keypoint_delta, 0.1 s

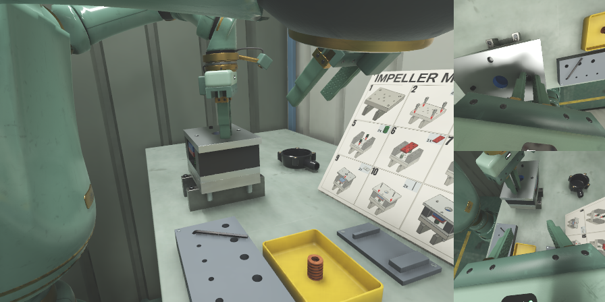R 128 39 418, -42 71 57, 81 0 58, 70. L -10 116 554, 0 100 0, -13 0 -99, 16. Base. Camera 287, -2 27 96, 100 7 0

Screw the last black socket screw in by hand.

R500500500500500500500500500 L499501501517499500485499497 B500500500
